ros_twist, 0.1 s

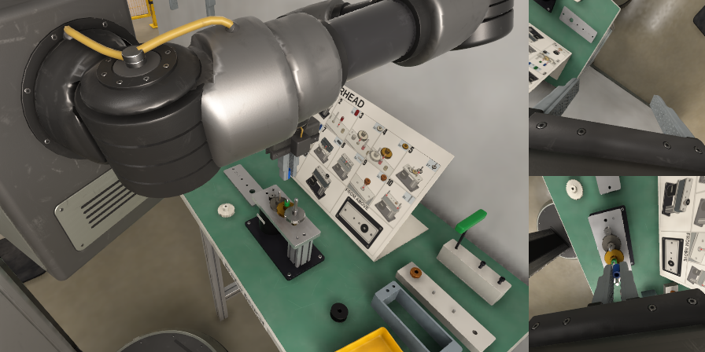R 404 -202 1044, 1 0 -100, 92 -40 0, 11. L 582 190 1256, 0 0 -100, 0 100 0, 110. Base. Camera -92 -473 1554, 61 41 -68, 55 -83 0

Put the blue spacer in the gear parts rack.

right_twist: {linear: {x: 0.015, y: -0.193, z: -0.027}, angular: {x: 0.00, y: 0.00, z: 0.00}}
right_gripper: {position: 0.008}
left_twist: {linear: {x: 0.000, y: 0.000, z: 0.000}, angular: {x: 0.00, y: 0.00, z: 0.00}}
left_gripper: {position: 0.110}
cmd_vel: {linear: {x: 0.000, y: 0.000}, angular: {z: 0.00}}
